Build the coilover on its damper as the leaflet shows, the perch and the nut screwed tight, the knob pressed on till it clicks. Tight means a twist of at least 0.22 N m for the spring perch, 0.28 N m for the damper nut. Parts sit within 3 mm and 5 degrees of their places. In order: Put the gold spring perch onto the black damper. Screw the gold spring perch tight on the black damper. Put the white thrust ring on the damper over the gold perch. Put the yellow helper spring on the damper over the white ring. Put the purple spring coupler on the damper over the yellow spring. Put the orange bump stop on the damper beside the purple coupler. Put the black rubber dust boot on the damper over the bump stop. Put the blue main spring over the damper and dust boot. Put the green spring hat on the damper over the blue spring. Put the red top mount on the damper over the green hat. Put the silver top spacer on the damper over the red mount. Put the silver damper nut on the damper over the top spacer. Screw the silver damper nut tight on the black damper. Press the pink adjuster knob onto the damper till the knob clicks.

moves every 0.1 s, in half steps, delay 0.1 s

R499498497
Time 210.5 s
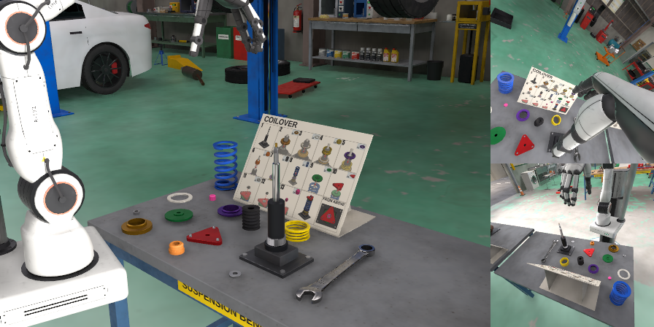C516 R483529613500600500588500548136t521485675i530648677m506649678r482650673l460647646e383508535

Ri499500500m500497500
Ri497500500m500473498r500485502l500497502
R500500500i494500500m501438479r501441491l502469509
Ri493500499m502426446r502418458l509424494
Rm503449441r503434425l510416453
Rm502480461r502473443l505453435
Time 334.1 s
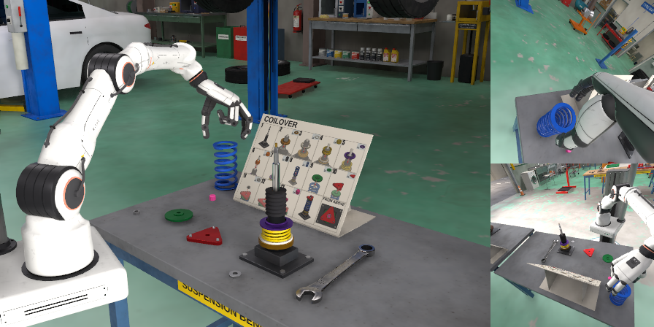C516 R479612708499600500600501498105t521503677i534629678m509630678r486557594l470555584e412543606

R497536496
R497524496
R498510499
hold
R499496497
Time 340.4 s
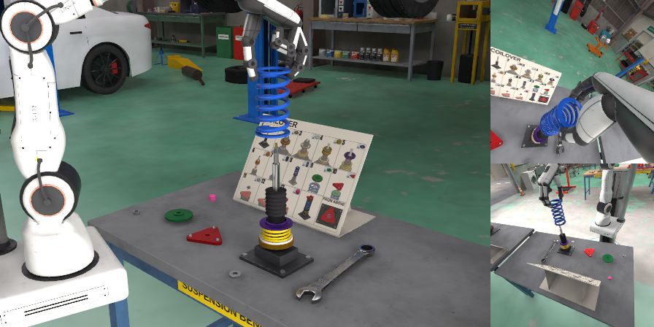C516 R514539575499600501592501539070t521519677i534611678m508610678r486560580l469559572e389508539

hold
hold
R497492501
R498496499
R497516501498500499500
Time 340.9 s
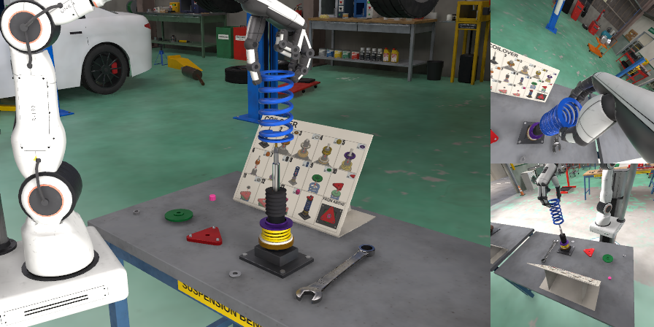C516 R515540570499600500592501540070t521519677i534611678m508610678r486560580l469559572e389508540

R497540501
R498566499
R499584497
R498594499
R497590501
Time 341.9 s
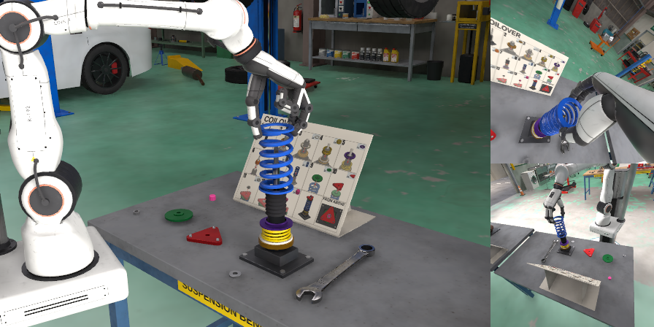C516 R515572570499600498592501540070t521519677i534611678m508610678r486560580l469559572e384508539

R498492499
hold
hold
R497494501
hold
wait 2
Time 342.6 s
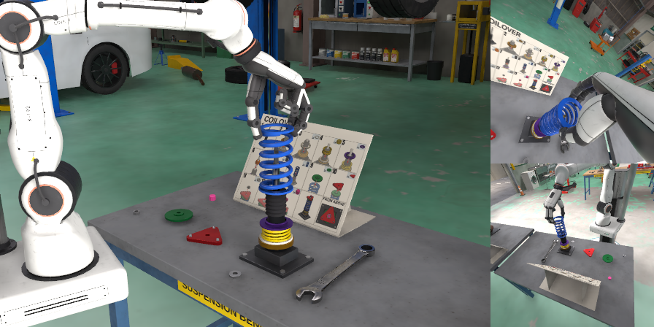C516 R515572570499600498592501540070t521519677i534611678m508610678r486560580l469559572e384508539

R499500497
R497512496
R497530496
R496544495
R497552496
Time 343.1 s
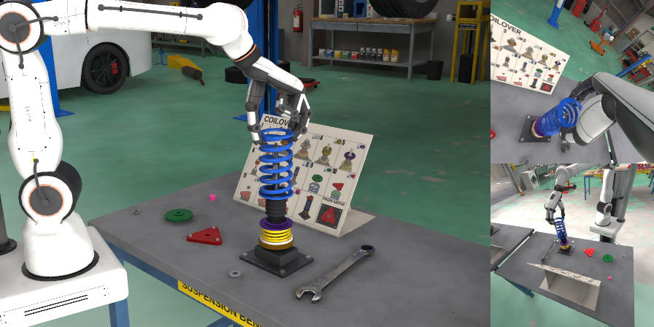C516 R515576570499600498592501540070t521519677i534611678m508610678r486560580l469559572e384508539

R497554496
R499548497
R499538497
R499524497
R496514498t505543490m500478493r500501499
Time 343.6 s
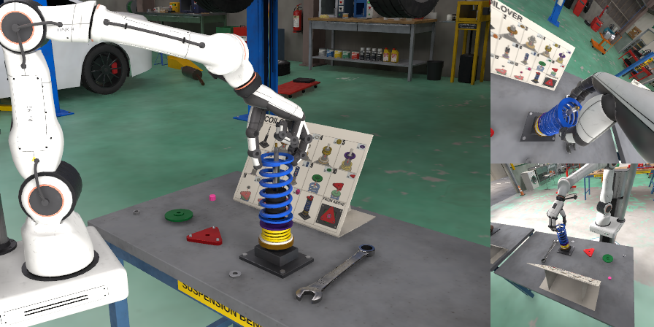C516 R515591569499600498592501540070t521519677i534611678m508610678r486560580l469559572e386508539

R498504499
hold
R497492501
hold
hold
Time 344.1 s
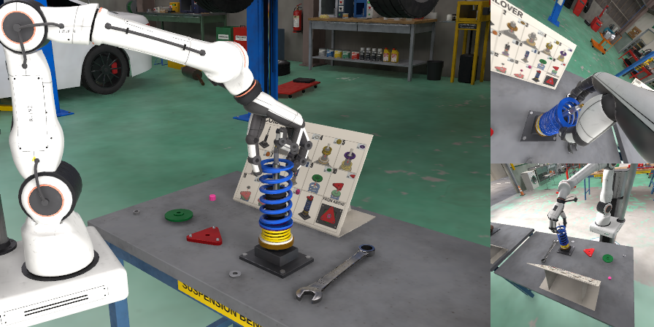C516 R515594569499600498592501540070t521519677i534611678m509610678r486561579l469559572e386508539

hold
R498498499t502522497i499489499m500489497
Rt500501500i500499500m500499500
Rt500499500i500501500m500501500
Rt500499500i500501500m500502500
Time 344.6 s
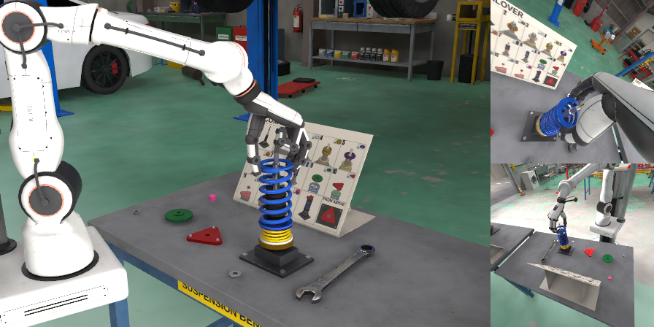C516 R515594569500600498592501540072t522517677i534612678m509610678r486561579l469559572e386508539

Rt500499500i500501500m500503500
Rt500498500i500502500m500503500
Rt500493500i499508500m500509500r500500504l501498504
Rt500490500i499515500m500513500r500498505l500498504
Rt500491500m500511500r500497510l501497508
Ri500505500l500499505
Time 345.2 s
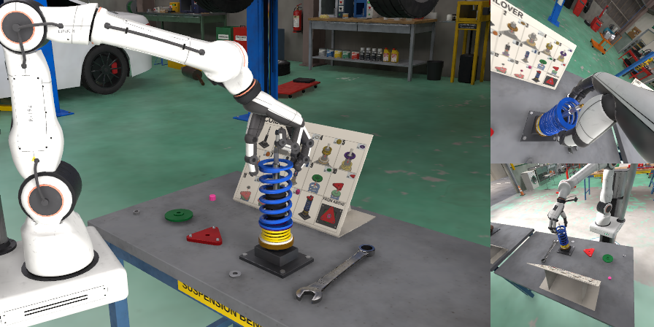C516 R514594569500600498592501540096t522508677i533626678m509624678r486559584l469557576e386508539

Rt500499500r500500505l501500504
Ri500499500r500500503l501500502
Rr500500503l501500502
Rl500500502
Rr500499502l500500502
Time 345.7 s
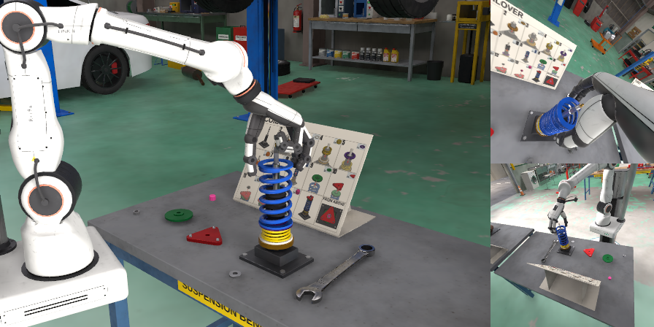C516 R514594569500600498592501540101t521506677i533628678m509627678r486558593l470556583e386508539

hold
Rl501499501
R501488498
R500470500
R497446501
R496422503
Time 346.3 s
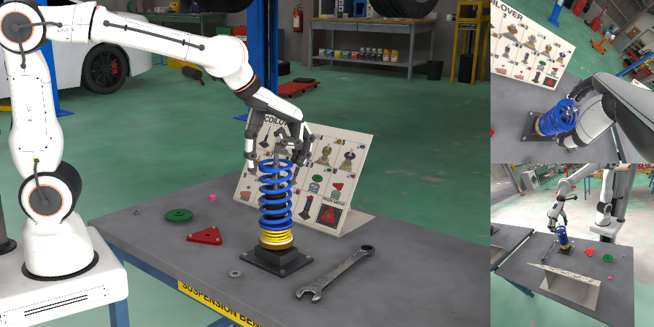C516 R515590569500600498592501540100t521506677i533628678m509627678r486557594l470555584e386508539

R479432518500504500500
R450466548502508501500
R428504573502510501500
R421518585500512500500
R421526585500512500500
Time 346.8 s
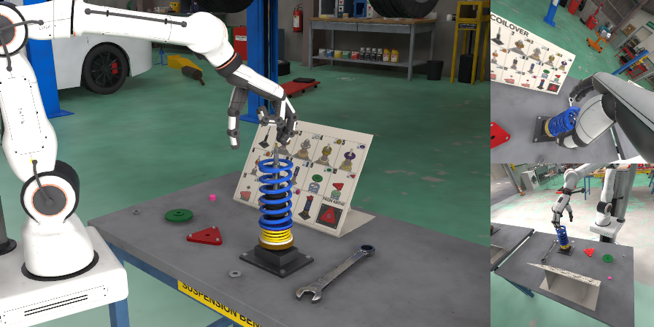C516 R503581581500600499594500534100t521506677i533628678m509627678r486557594l470555584e376509536

R420534582502512501500
R420544578502512501500
R423552577502510501500
R427558574502510501500
R429566571503512504500
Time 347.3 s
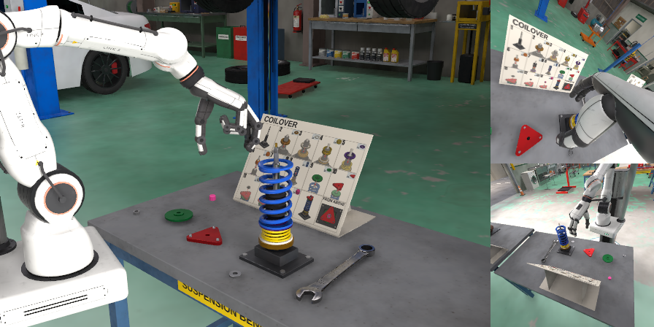C516 R482592603502600499597499523100t522506677i533628678m509627678r486557594l470555584e372511526

R430574569503512504500
R432576564502512501500
R433584562502512501500
R440584559504512502500
R442586558503512504500
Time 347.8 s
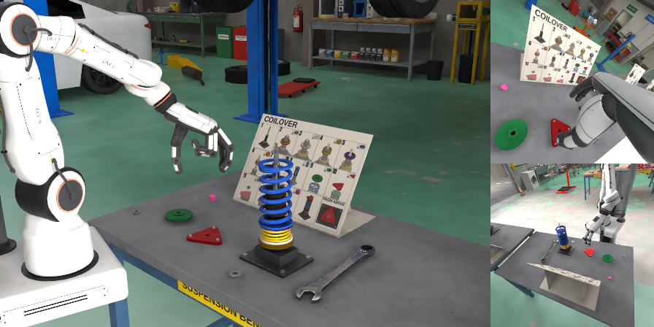C516 R463613621502600499599498511100t522506677i533628678m509627678r486557594l470555584e382509528

R442584555503512504500
R439584556502512501500
R442582555502510501500
R456566545501508503500
R468548531503506504500
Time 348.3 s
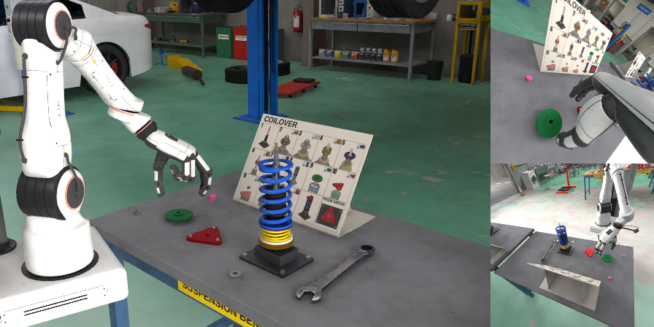C516 R447636637502600499600498500100t522506677i533627678m509627678r486557594l470555584e392509550

R482526518504504502500
R493508505
hold
hold
hold
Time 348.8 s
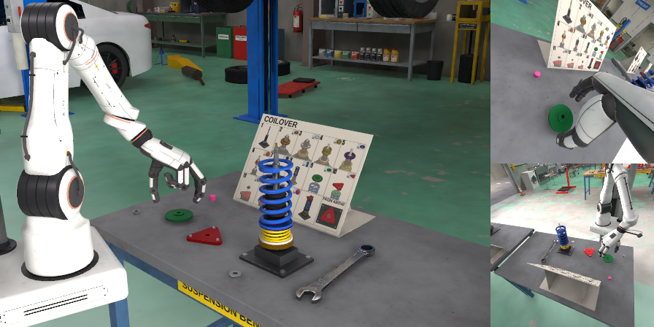C516 R444641640502600500600498498100t522506677i533628678m509627678r486557594l470555584e393510559

hold
hold
R504498497
hold
hold
hold
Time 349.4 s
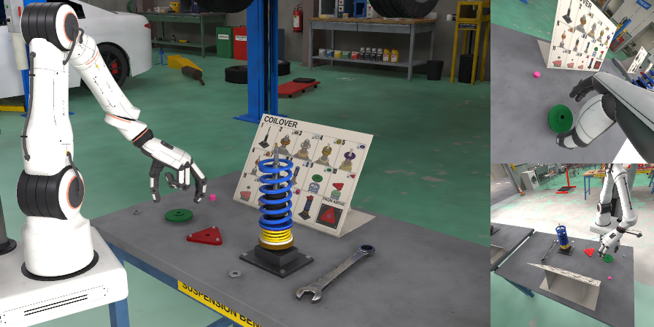C516 R444641640501600500600499498100t522506677i533628678m509627678r486557594l470555584e393510558

R501520498
R501542498
R500554496
R500550496
R502538496
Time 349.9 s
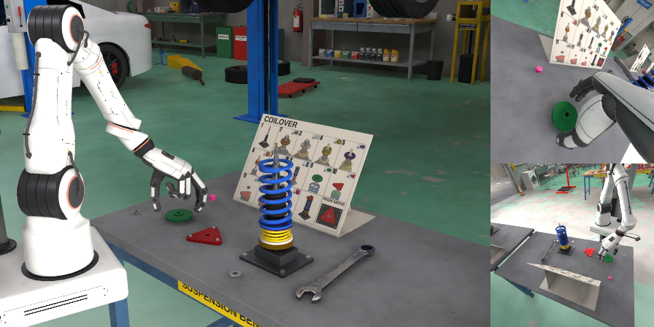C516 R444650640501600500600499498100t522506677i533628678m509627678r486557594l470555584e394512564

R501524498
R501512498
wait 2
Rt501503500i500498500m500497500
Rt500505500i500496500m500495500
Ri500496500
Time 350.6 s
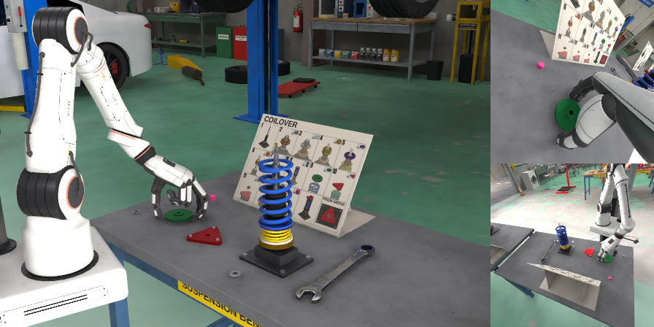C516 R445654640501600500600499498100t521506677i533627678m509627678r486557594l470555584e395513568

Rt500506500i500496500m500495500
Ri500496500m500495500
Ri500496500m500495500
Rt501506500i500495500m500495500
Rt501506500i500495500m500495500
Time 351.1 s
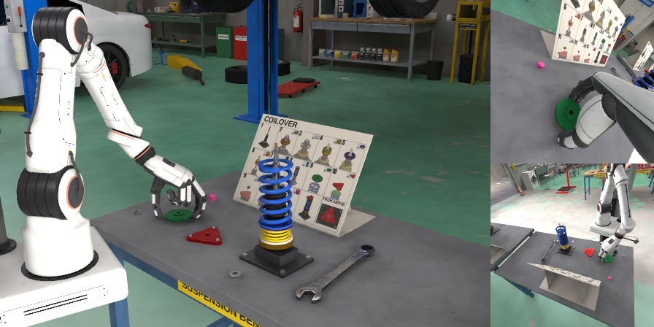C516 R445654640501600500600499498090t521508676i533619678m509619678r486557594l470555584e395513568

Rt501507500i500495500m500495500
Ri500495500m500495500
Rt500507500i500495500m500495500
Rt500507500i500495500m500495500
Rt500507501i500495500m500495500
Rt500503501i500499500m501500500
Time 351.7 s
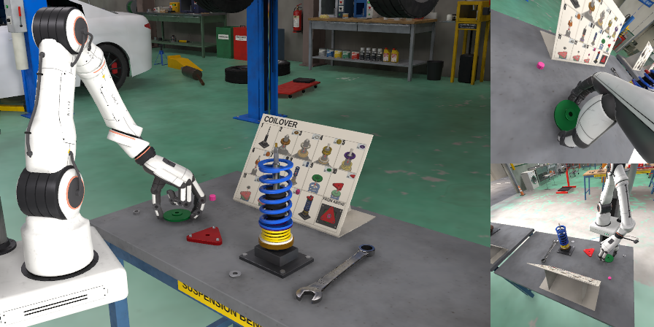C516 R445654640501600501600499498080t521511676i533612678m509612678r486557594l470555584e395513568

R500502496t501512500i500496499m500497499r500501498l500500499
R500492496t501522499i499492499m500492498r500500496l500500496
R500474496t502529497i499488498m499488497r500500496l501501496
R506444492501498498500t501527497r500500496l501501496
R518420482500496500500t501527497i499486498m500487497r500500496l501501496
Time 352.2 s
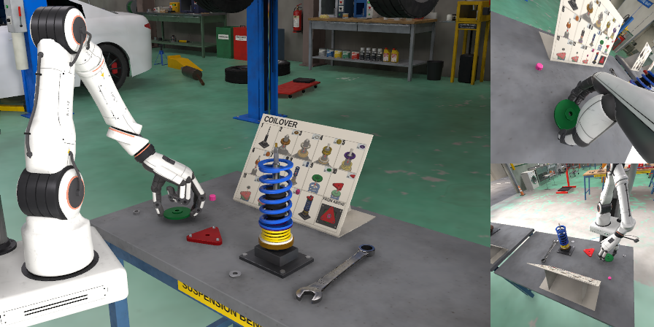C516 R445650640501600500600499498077t521514677i534612678m509612677r486557590l470556580e395512566

R536406467500492500500r500500496
R548396455500490500500r499501496l500501497
R556390446500490500500r499501496l500501497
R556392446498490499500
R554392445498490499500r500501497l500501497
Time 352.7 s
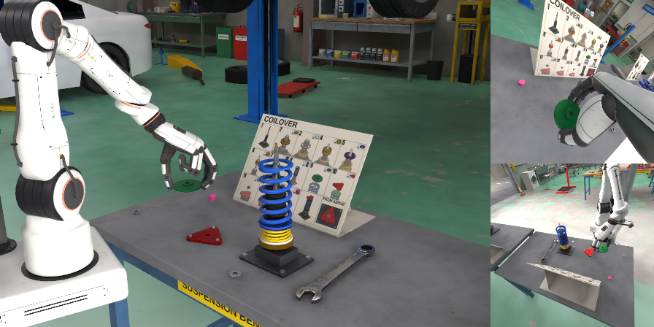C516 R456624629501600501600499506077t521514677i534612678m509612677r486557584l470558575e389508541

R551388446498490499500
R549394446498490499500r500502498l500501498
R550396447498490499500
R550400447498490499500r499502499
R552396444499488497500
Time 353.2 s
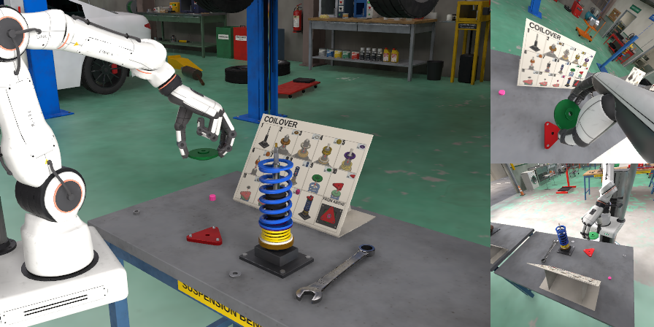C516 R470595615500600501599499516077t521514677i534612678m509612677r486559580l469559572e378510524

R557402439499488497500
R566410435498488499500
R575424426498488499500
R582440417498488499500
R588464411498488499500
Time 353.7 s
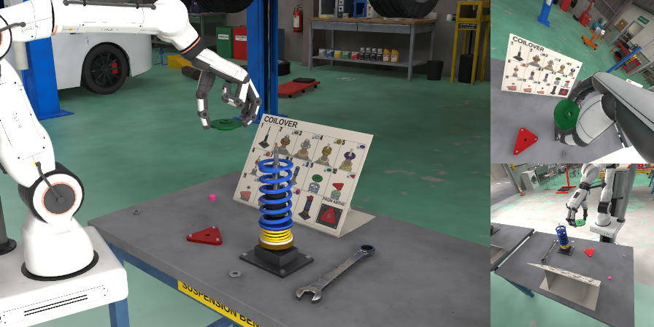C516 R487572597500600501596499528077t521514677i534612678m509612677r485560580l469559572e369511526

R590488412499488497500
R587508412499490497500
R581518414499490497500
R566520431499492497500
R542514454497496496500
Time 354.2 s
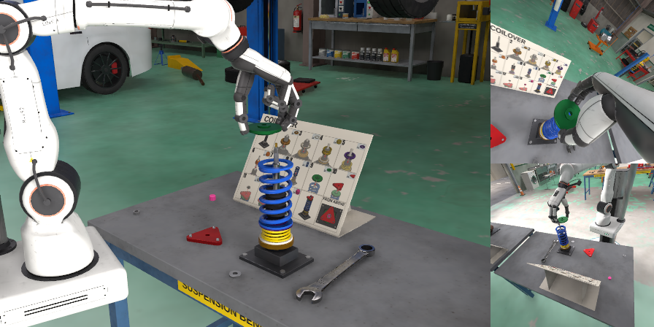C516 R511571574500600502592500538077t521514677i534612678m509612677r485560580l469559572e379509537

R519506476
hold
hold
R497500501
hold
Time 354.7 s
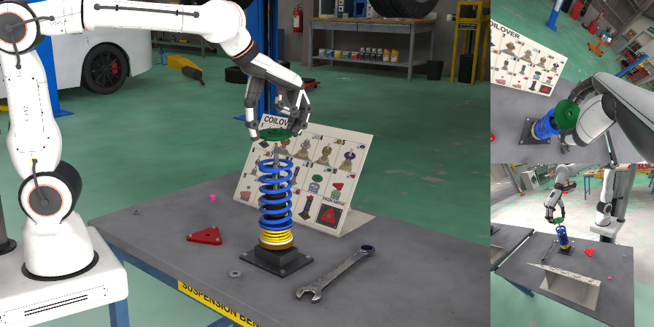C516 R515573570501600500592499539077t521514677i534612678m509612677r485560580l469559572e383508539

hold
R497498501
hold
R497500501
hold
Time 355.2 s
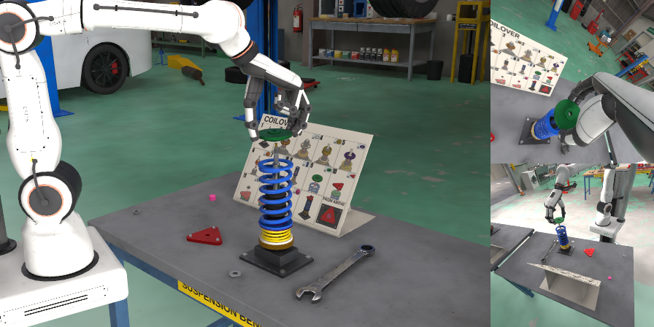C516 R514573570501600500592499539077t521514677i534612678m509612677r485560580l469559572e382508539

R500498500
hold
R500502500t503527497r500501499
R504510502
R504516502
R502520501
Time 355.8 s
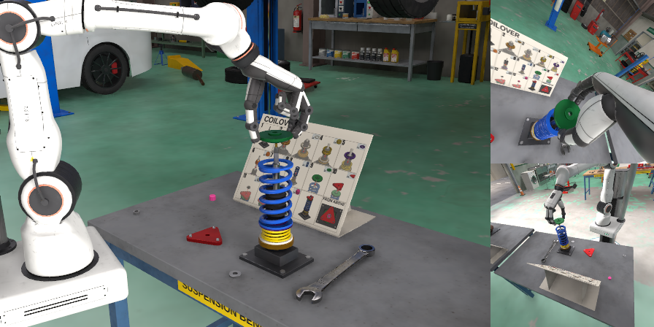C516 R515574570501600500592499539077t522514677i534612678m509612677r486561580l469559572e383508539

R500520500
R500520500
R498518499
R498518499
R498518499
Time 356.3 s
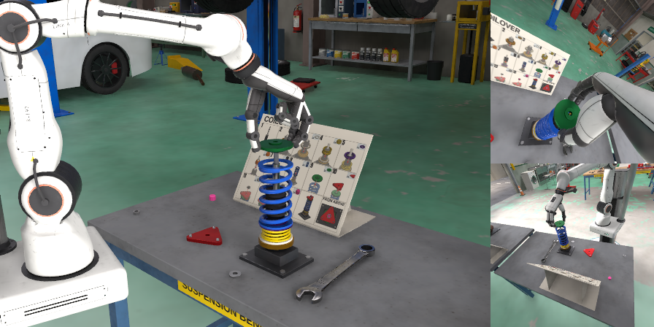C516 R515580571501600500592499539076t522514677i534612678m509612677r486561580l469559572e384508539

R498520499
R497522501
R497518501
R497520501
R497522501
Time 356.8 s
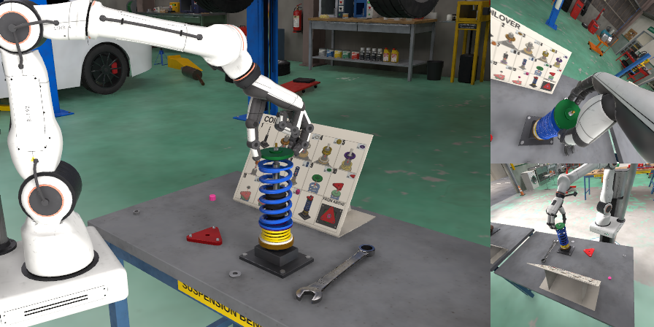C516 R515585570501600500592499539076t522514677i534612678m509612677r486561580l469559572e384508539

R497520501
R497518501
R497516501
hold
R497502501
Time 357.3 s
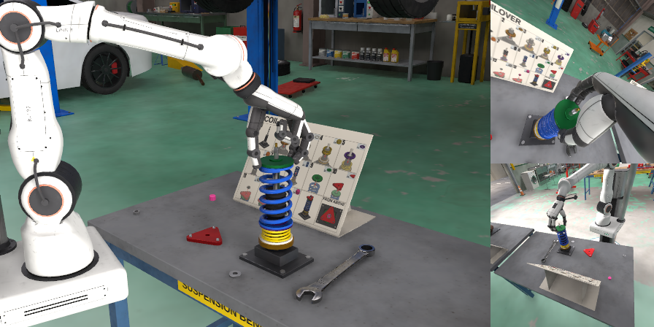C516 R515590570502600500592498539076t521514677i534612678m509612677r486561580l469559572e385508539

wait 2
Rt501513499i499493499m500494499
Rt500499500i500499500m500499500
Ri500501500m500501500
Rt500499500i500502500m500502500
Rt500499500i500502500m500502500
Rt500498500i500502500m500502500
Rt501493500i500510500m500511500r500499502l501498505
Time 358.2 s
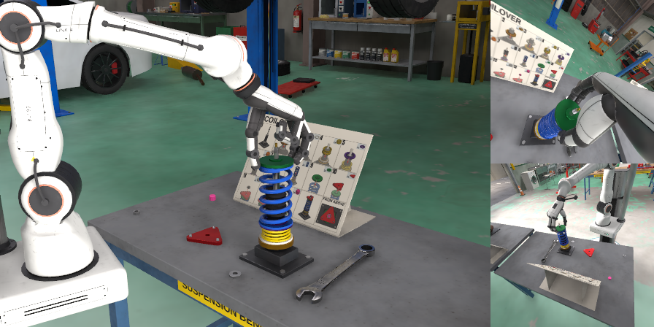C516 R515591571501600500592499539082t521511676i534615678m509615677r486561580l469559572e385508539

Ri500511500m500512500r500497509l500498504
Rt500497500m500508500r500499507l501498508
Rt500501500r500499503l501499505
Rr500500503l501500502
Rl500500502
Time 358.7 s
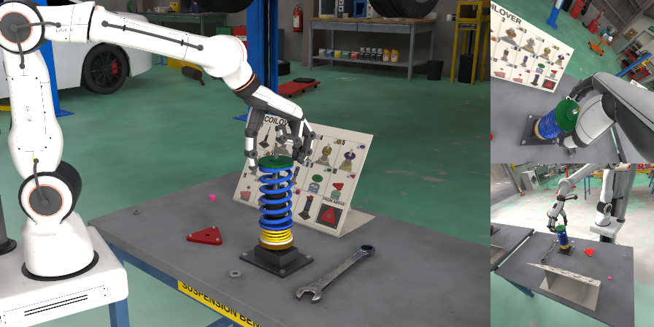C516 R515590571501600500592499539098t522506676i534626678m509626678r486558587l469556580e385508539

Rr500500503l500500502
Rr500500503l500500502
Rr500500503l501500502
R500490500r500499502l501500502
R500472500r500499502
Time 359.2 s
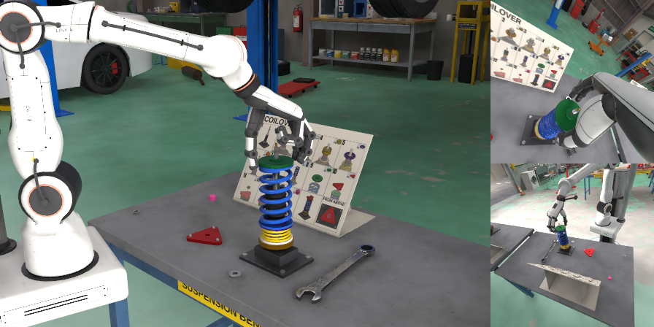C516 R515590571501600500592499539098t522507676i534626678m509626678r486558592l470556583e385508539

R494448503500502500500l500499501
R483426511500506500500
R464424526500516500500
R438446544499528502500
R424472555499534502500
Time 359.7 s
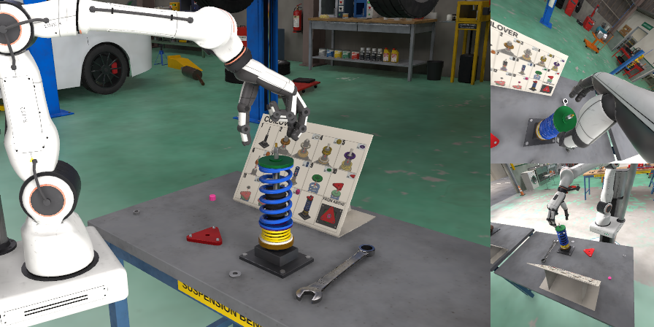C516 R510575575501600501595498531098t522507676i534626678m509626678r486557594l469555585e379509538

R427500552499538502500
R434522549501538503500
R442544546501540503500
R449568541498542504500
R455588535498544504500
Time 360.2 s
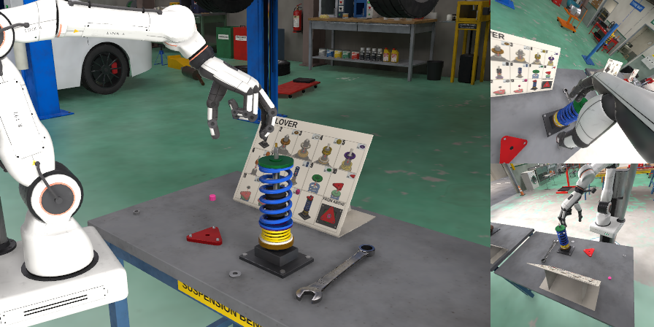C516 R492579588502600501600498494098t522507676i534626678m509626678r486557594l469555585e370511528

R459604530500544504500
R460616529501544503500
R461616527499542502500
R461616527499540502500
R465610524501540503500
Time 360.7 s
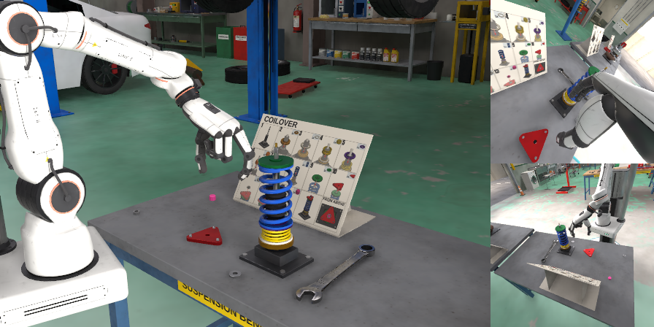C516 R481608596501600500589499454098t522507676i534626678m509626678r486557594l469555585e382509533

R464610522503540504500
R466606521501538503500
R470592518501534503500
R477566513501526503500
R485538508502514501500
